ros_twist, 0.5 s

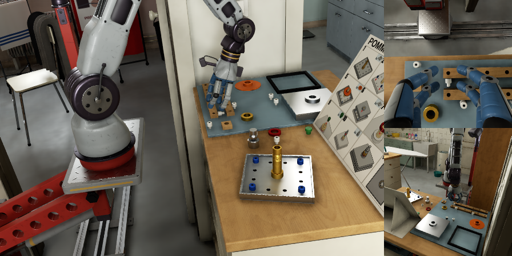R 629 176 60, -36 -1 -93, -1 100 -1, 35, tips 18 -25 147, 18 25 147, -18 25 146, -18 -25 147. Base. Camera 519 -952 600, 2 87 -48, 99 -8 -11

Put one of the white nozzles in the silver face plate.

twist: {linear: {x: -0.005, y: 0.003, z: -0.058}, angular: {x: 0.00, y: 0.00, z: -0.02}}
gripper: {position: 0.023}
thumb: {thumb_x: 0.000, thumb_y: 0.010, thumb_z: 0.000}
index: {index_x: 0.000, index_y: -0.010, index_z: 0.001}
middle: {middle_x: 0.000, middle_y: -0.008, middle_z: 0.000}
ring: {ring_x: 0.000, ring_y: 0.010, ring_z: 0.000}
cmd_vel: {linear: {x: 0.000, y: 0.000}, angular: {z: 0.000}}
